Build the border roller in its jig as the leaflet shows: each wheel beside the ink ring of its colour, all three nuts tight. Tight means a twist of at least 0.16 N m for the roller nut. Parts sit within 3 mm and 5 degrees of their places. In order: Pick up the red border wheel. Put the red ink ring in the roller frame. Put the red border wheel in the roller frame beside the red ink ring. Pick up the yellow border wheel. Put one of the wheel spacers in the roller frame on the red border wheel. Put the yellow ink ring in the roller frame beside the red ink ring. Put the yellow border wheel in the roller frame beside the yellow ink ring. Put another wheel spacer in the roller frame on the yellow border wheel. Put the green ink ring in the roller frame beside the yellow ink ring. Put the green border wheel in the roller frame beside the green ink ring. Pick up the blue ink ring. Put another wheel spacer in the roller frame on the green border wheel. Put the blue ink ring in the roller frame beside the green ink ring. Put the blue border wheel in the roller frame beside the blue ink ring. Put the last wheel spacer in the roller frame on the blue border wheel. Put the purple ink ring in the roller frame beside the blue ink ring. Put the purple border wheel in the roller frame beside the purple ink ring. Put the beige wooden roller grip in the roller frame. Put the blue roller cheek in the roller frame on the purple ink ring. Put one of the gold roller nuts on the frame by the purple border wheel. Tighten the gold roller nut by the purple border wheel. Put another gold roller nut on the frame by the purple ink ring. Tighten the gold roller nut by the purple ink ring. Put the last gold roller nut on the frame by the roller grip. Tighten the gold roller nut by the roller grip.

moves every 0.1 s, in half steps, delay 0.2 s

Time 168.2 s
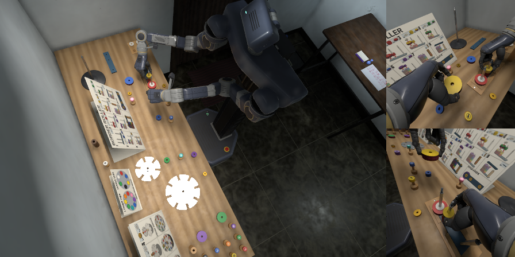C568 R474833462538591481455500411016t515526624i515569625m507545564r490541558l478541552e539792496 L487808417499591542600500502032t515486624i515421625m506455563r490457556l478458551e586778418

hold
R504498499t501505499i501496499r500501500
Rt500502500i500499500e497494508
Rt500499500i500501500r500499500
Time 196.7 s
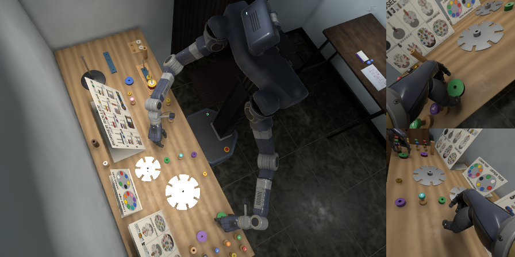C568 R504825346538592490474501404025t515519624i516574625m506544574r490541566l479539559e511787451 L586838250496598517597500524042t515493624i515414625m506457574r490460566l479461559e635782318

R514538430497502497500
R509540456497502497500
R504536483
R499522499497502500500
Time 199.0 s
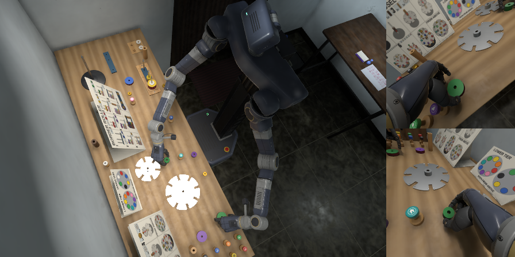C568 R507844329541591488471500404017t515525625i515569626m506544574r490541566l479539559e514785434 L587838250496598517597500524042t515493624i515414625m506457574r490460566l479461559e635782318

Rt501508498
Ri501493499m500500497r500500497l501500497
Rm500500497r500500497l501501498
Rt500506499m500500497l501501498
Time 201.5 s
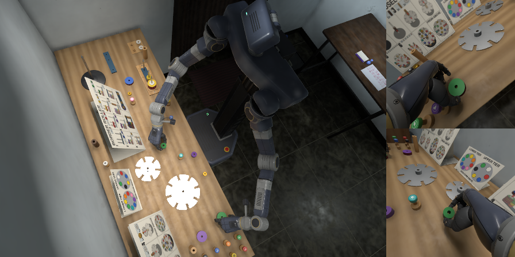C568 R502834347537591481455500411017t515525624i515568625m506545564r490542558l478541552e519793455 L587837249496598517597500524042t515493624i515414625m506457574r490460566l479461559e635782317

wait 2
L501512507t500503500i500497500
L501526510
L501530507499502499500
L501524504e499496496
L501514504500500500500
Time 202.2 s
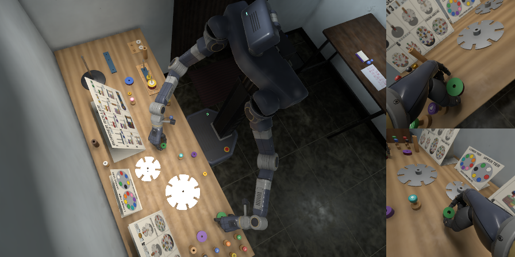C568 R502834347537591481455500411017t515525624i515568625m506545564r490542558l478541552e519793455 L587840250496598517597500524045t515495624i515412625m506457574r490460566l479461559e635783318

hold
hold
hold
hold
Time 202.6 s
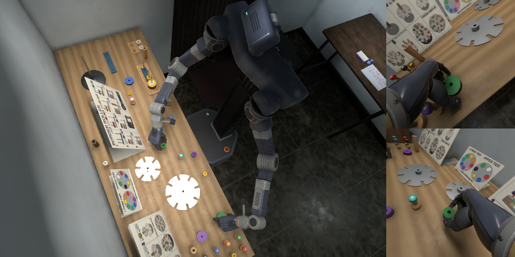C568 R502834347537591481455500411017t515525624i515568625m506545564r490542558l478541552e519793455 L587844250496598517597500523047t515496624i515411625m506457574r490460566l479461559e635782317

L500498500t500495500i500505500
L500498497t500487500i500513500
Li500513500
Lt500499500i500502500
Lt501497500i501503500m500500499r500500499
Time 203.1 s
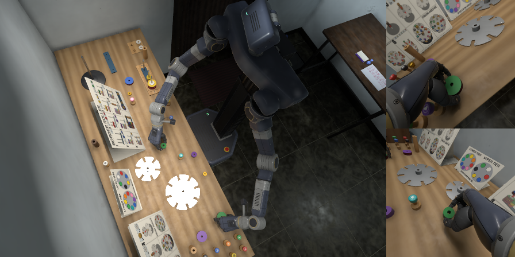C568 R502834347537591481455500411017t515525624i515568625m506545564r490542558l478541552e519793455 L587844250496598517597500523035t515488624i515419625m506457574r490460566l479461559e634782317

Lt501493499i501507499m500500497r500500497l500500498
Ll501500497
Lt500491499i501509499m500500497r500500497
Li501509499m500500497r500500497l501499497
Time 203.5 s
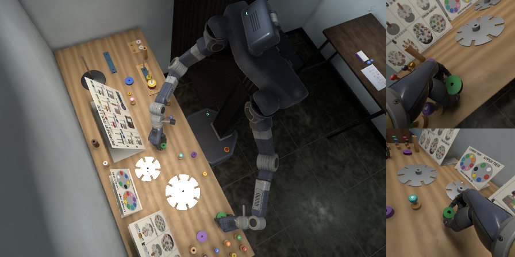C568 R502834347537591481455500411017t515525624i515568625m506545564r490542558l478541552e519793455 L587844250496598517597500523032t515487624i515421625m506457571r490460563l479461558e634782317

Lm500500497
Lm500500497r500500497l500500498
Lm500500497r500499497l500500498
hold
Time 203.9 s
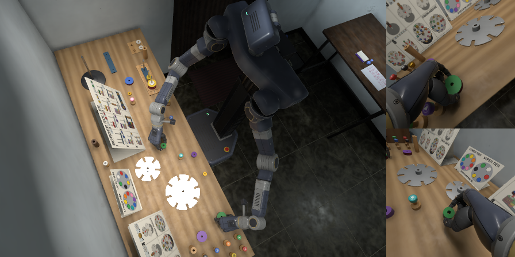C568 R502834347537591481455500411017t515525624i515568625m506545564r490542558l478541552e519793455 L587844250496598517597500523032t515486624i515422625m506456568r490460561l479460555e634782317

Lm500500497r500499498l500499498
R498496504 L501494504
R484482512 L500476506m500499498r500499498
R465464521 L498452510
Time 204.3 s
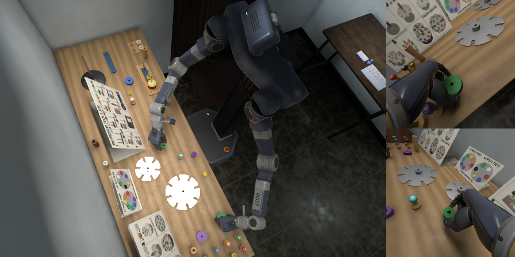C568 R502834348538591481455500411017t515525624i515568625m506545564r490542558l478541552e519793455 L587844250496598517597500523032t515487624i515422625m506456564r490459558l479460552e635782317

R446450536e471478516 L493436522m500499499l500499499
R437442550e467476523 L489430538r499499499
R438442560 L484434556
R442448567 L479440569
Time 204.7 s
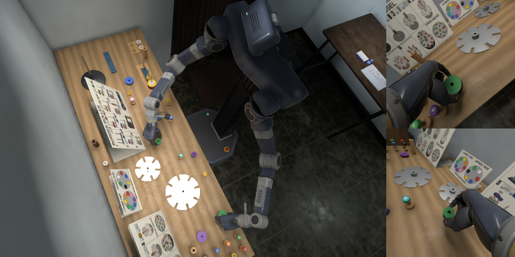C568 R490823355537591480455499411017t515525624i515568625m506545564r490542558l478541552e514789459 L585831254496599516597500523033t515486624i515422625m506455563r490458556l478459551e639782321

R445454576500502500500 L476450580
R450462581 L472458588
R455468590501502499500t500507499e498490545 L472466594e496534555
R461474596e504492548 L475474597e488536560
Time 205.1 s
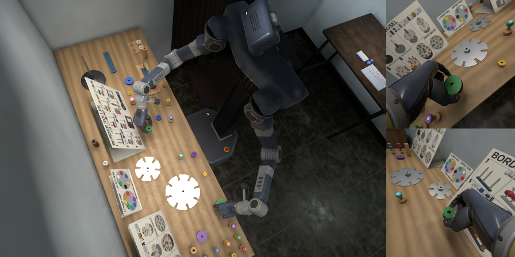C568 R478813371537591480454499411017t515525624i515568625m506545564r490542558l478541552e512787467 L580820271496599516597500523033t515486624i515422625m506455563r490458556l478459551e643788331

R468480598e511498544 L472480599e483534564
R475482597500502500500e517500542 L470482601e476534566
R479484598e520502542 L470484601e468534568
R485486598e520500539 L472488599e457532572
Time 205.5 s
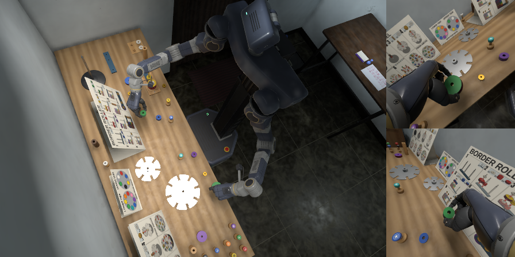C568 R471809389537591480453499412017t514525624i515568625m506545564r490542558l478541552e514787475 L574816290496599516597500523033t515486624i515422625m506455563r490458556l478459551e641794343

R488488590e518498535 L477490590e453528570
R491490582e517498530 L480488578e462518562
R495492580e517498530 L479490577e507498543
R501490586e521498532 L474492581501502499500e550482527
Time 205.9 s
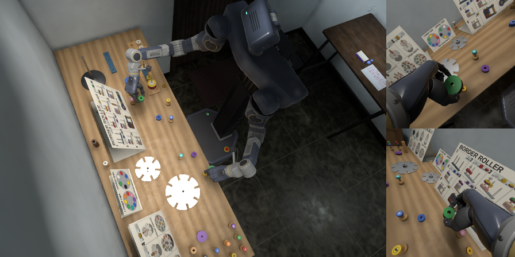C568 R467806413537591479452499412017t514525624i515568625m506545564r490542558l478541552e520787486 L567813313496599516597500524033t515486624i515422625m506455563r490458556l478459551e630802363

R506488592e524498532 L470492588e560474518
R512490595e526498531 L465490595
R514496598500498500500e528498531 L464490596
R520498601501496499500 L461488593
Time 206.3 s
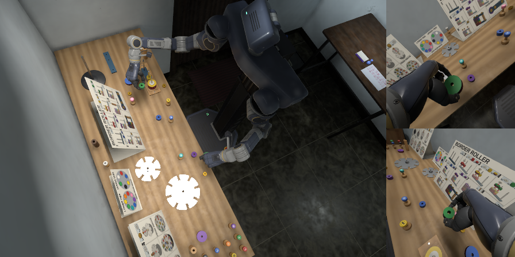C568 R468804433537591479452499412017t514525624i515568625m506545564r490542558l478541552e525787493 L560811332497599516597499523033t515486624i515422625m506455563r490458556l478459551e642797367

R524500600501496499500 L458488590
R525506592500496500500 L455486587
R522514575 L454484586
R514524544501498499500 L453484587
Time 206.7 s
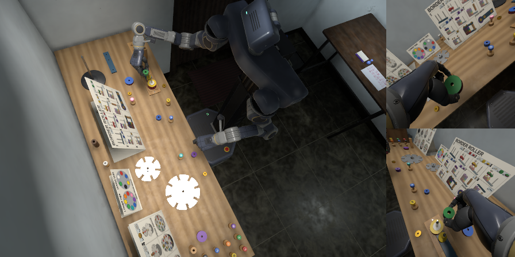C568 R472804453537591480454499411017t514525624i515568625m506545564r490542558l478541552e531787498 L552808350497599516597499523033t515486624i515422625m506455563r490458556l478459551e645795365

R506528519 L451484589
R504516504 L447482584
L443480580
R501498499 L442480578
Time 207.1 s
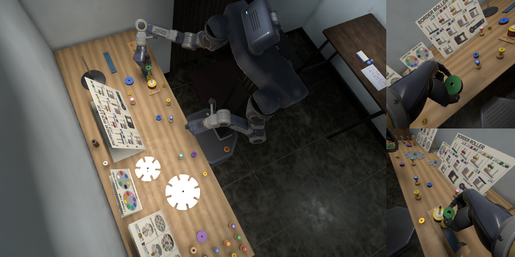C568 R474809461538591480455500411017t514525624i515568625m506545564r490542558l478541552e536788499 L539804372497599517597499523033t515486624i515422625m506455563r490458556l478459551e626803360

L440482577
L436484572
L429488568501500501500
L427492562
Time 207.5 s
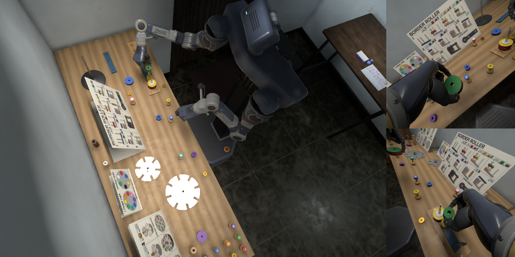C568 R474810461538591481455500411017t514525624i515568625m506545564r490542558l478541552e536788499 L524801389497599516597499523033t515486624i515422625m506455563r490458556l478459551e603805366

L430496554
L442500534
L461502514e474492522
R504498499 L483500502e490496512
